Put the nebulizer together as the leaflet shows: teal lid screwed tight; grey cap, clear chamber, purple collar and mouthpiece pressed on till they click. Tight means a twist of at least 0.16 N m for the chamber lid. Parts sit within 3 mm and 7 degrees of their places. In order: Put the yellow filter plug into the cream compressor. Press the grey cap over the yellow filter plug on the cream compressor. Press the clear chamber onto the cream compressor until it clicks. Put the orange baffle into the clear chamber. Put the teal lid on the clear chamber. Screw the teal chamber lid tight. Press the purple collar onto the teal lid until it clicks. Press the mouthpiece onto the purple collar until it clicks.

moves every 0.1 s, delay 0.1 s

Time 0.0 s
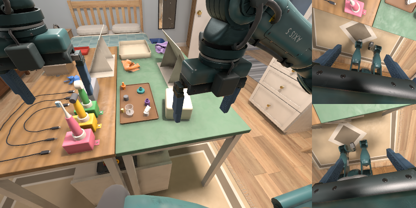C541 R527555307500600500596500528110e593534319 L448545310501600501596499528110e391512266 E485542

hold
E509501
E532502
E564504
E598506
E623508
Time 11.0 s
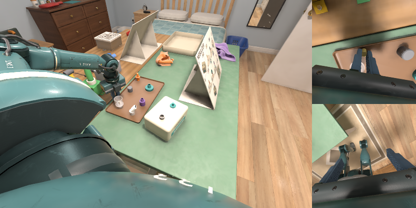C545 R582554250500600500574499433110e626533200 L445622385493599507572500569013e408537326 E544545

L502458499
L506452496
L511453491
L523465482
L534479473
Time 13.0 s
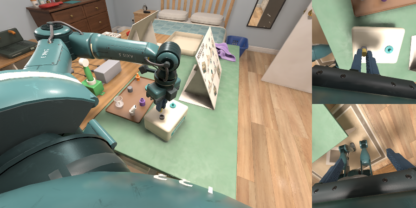C545 R582554251500600500574499433110e626533200 L505595342493600507572500570013e434536344 E544545

hold
hold
L500500500
L501502500
L502504499
L502505498
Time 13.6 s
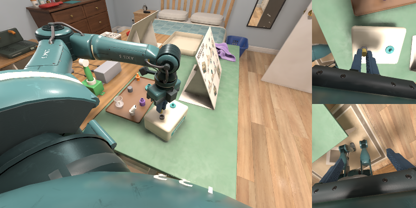C545 R582554251500600500574500433110e626533200 L505597342493600507572500570013e434536344 E544545

L502505498
L502506499
L501506499
L501505500
L500505500
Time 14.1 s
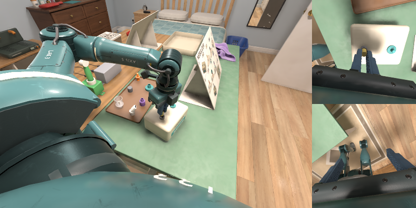C545 R582554250500600500574499433110e626533200 L506600341493600507572500569013e435537345 E544545

L500506500
L500506500
L500506500
L500506500
L500506500
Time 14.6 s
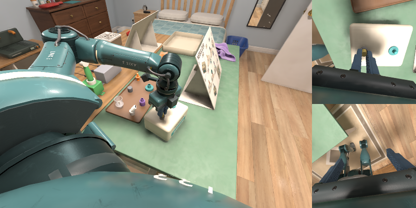C545 R582554250500600500574500433110e626533200 L506603341493600507572500569013e436538345 E544545

L500505500
L500500500
hold
hold
hold
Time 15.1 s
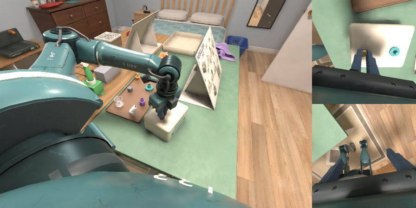C545 R582554250500600500574500433110e626533200 L506604341493600507572500569013e436538345 E544545

hold
hold
L500500500500500500516
hold
hold
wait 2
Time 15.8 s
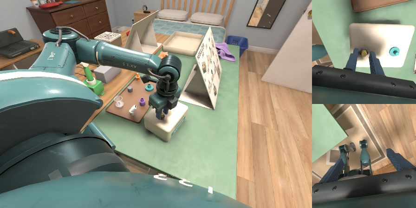C545 R582554251500600500574500433110e626533200 L506604341493600507572500569029e436538345 E544545

L500496500
L500489500500500500537
L496483508
L488479519
L480484530499500499500
L475495538498500499500
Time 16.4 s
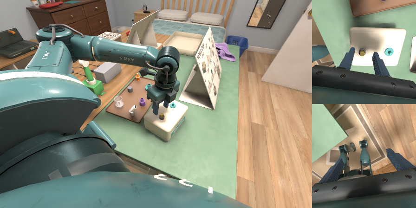C545 R582554251500600500574500433110e626533200 L503596346494600507572500569054e429536342 E544545

L472502542
L472504544499500499500
L472503544499500499500
L471503544499500499500
L472503543499500499500
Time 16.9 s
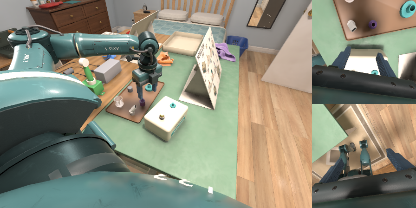C545 R582554251500600500574500433110e626533200 L487597369496600504572500569066e420536337 E544545

L472503543
L472503544499500499500
L472503544
L472504543500500499500
L472507543500500499500e511499508
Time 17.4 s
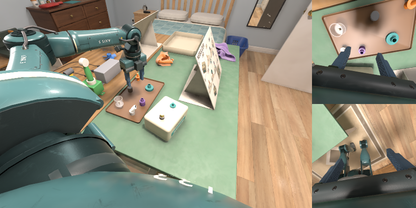C545 R582554250500600500574500433110e626533200 L472598390498600502572500569066e420537337 E544545

L476515537499500499500
L483526528
L490529517500500500500
L496523507
L499514502500500500500
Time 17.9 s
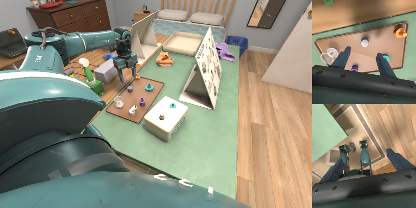C545 R582554250500600500574499433110e626533200 L460609407500600500572500570066e428540341 E544545

hold
hold
L501501500500500500484
L500506500
L500513500500500500481
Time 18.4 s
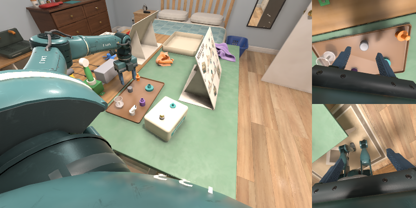C545 R582554251500600500574500433110e626533200 L460612408500600500572500570056e429541342 E544545

L501522499
L502528499
L501524500
L500517500500500500496
L500509500
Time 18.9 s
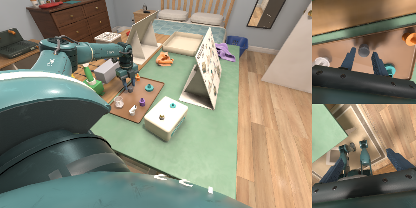C545 R582554250500600500574500433110e626533200 L460624407500600500572500570037e432545343 E544545

L500504500
L500501500
hold
L500500500500500500463
hold
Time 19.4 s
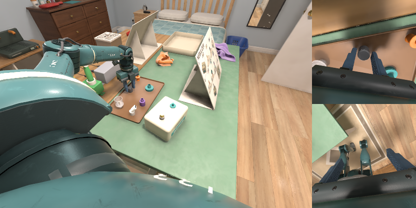C545 R582554251500600500574500433110e626533200 L461625407500600500572500570033e432545343 E544545

hold
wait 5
L499500500
hold
hold
hold
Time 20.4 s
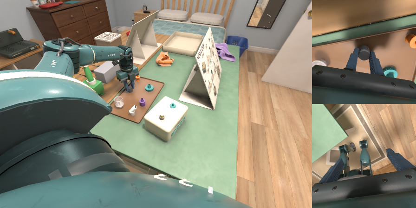C545 R582554251500600500574500433110e626533200 L460625407500600500572500570028e432545343 E544545

L500493500
L500483500
L500468500
L501456499
L504450494
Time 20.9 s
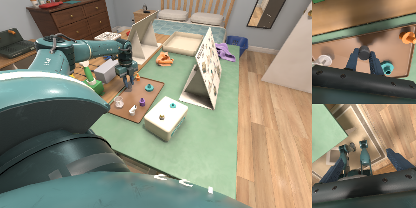C545 R582554251500600500574499433110e626533200 L460613407500600500572500569028e428541341 E544545

L509452486500500500500
L517466473
L525481461
L529491455
L530495453
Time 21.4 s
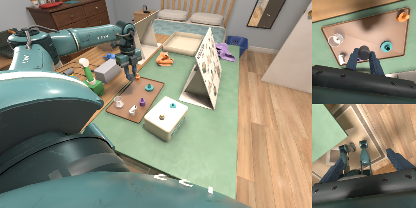C545 R582554251500600500574499433110e626533200 L471596392500600501572500569028e420537336 E544545

L530496452
L531496452
L531496452
Re499500500 L531496453e505496504
L530496453
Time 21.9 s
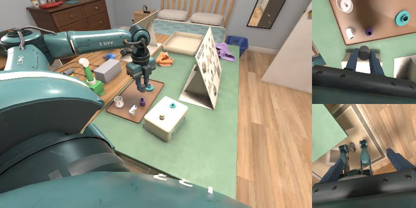C545 R582554251500600500574499433110e626533200 L488594367500600501572500570028e420536336 E544545

L530496453
L528497455
L526497461
L519502471e515499509
L512507481e510499506
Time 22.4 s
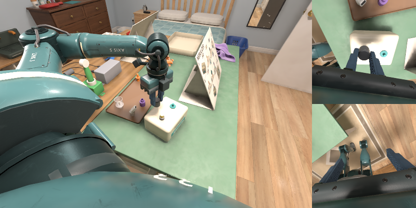C545 R582555251500600500574499433110e626534200 L502593346499600500572500570028e428536341 E544545

L506509491500500499500e505500503
L502507497
L500503500
hold
L500501500
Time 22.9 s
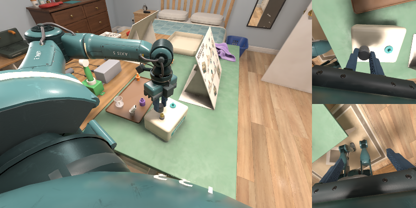C545 R582554250500600500574499433110e626533200 L504595343500600500572500570028e429536342 E544545

hold
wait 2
L501500499
L502501498
L503503497
L503503496
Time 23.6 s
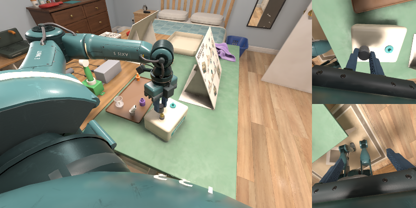C545 R582554251500600500574500433110e626533200 L505596343500600500572500570028e430536342 E544545

L503503496
L503503496
L503504497
L501505499
L500505500
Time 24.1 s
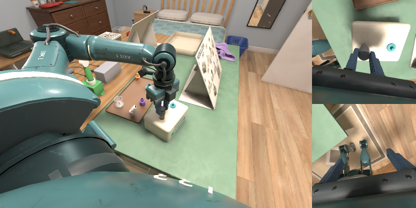C545 R582554251500600500574499433110e626533200 L506597341500600500572500570028e431537343 E544545

L500505500
L500505500
L500506500
L500506500
L500506500
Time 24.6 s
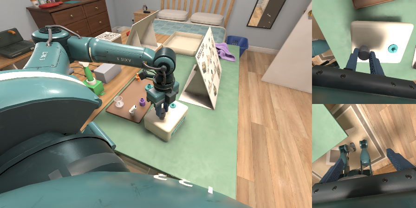C545 R582554251500600500574500433110e626533200 L506601341500600500572500570028e432538343 E544545

L500506500
L500506500
L500505500
L500505500
L500506500
